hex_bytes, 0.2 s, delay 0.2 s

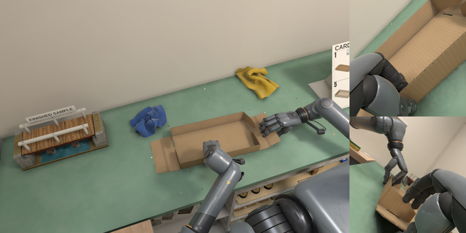R 335 988 688, -63 76 -14, -75 -65 -16, 50, tips 17 14 124, 27 80 125, 6 80 124, -16 80 121. L 93 1004 591, 0 100 5, 8 5 -100, 0, tips 17 -39 123, 24 -51 125, 6 -50 123, -13 -47 121. Camera 1027, -5 77 63, 100 7 0

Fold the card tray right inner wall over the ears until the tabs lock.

8008008008008008007E08008008008008008008008008008008008007FE802848800800800FFF800800800800800800800800800800800800
